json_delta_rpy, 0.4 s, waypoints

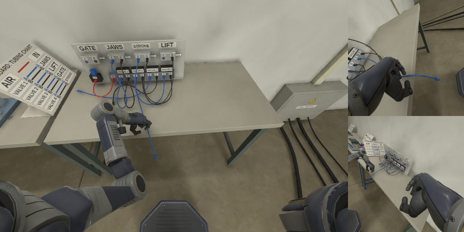R 381 -475 1271, 1 45 -90, 82 51 26, 10, tips 17 29 106, 18 64 108, 6 44 74, -10 40 66, -21 39 59. L 483 162 899, -8 -6 -99, -57 82 0, 9, tips 18 -30 106, 18 -64 108, 6 -44 74, -10 -40 66, -21 -39 60. Base. Head 0 52. Camera 108 -2 1513, 61 0 -79, 0 -100 0

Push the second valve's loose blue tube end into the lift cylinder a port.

{"right": {"position": {"x": -0.2, "y": 0.2, "z": 0.1}, "thumb": {"thumb_x": 0.0, "thumb_y": 0.7, "thumb_z": -0.6}, "index": {"index_x": 0.0, "index_y": -0.1, "index_z": 0.0}, "middle": {"middle_x": -0.1, "middle_y": 0.3, "middle_z": 0.0}, "ring": {"ring_x": -0.1, "ring_y": 0.0, "ring_z": 0.1}, "little": {"little_x": -0.4, "little_y": 0.7, "little_z": -0.7}}, "left": {"position": {"x": -3.0, "y": -23.5, "z": -12.9}, "rotation": {"roll": 0.6, "pitch": -0.7, "yaw": -7.7}, "thumb": {"thumb_x": -0.1, "thumb_y": -0.1, "thumb_z": 0.0}, "index": {"index_x": -0.4, "index_y": 0.3, "index_z": -0.1}, "middle": {"middle_x": 0.0, "middle_y": -0.2, "middle_z": 0.3}, "ring": {"ring_x": 0.0, "ring_y": -0.2, "ring_z": -0.6}, "little": {"little_x": 0.7, "little_y": -0.2, "little_z": -0.7}}, "base": {"forward": 0.1, "left": -0.1, "turn_left": 0.0}, "head": {"pan": 0.2, "tilt": 0.0}}
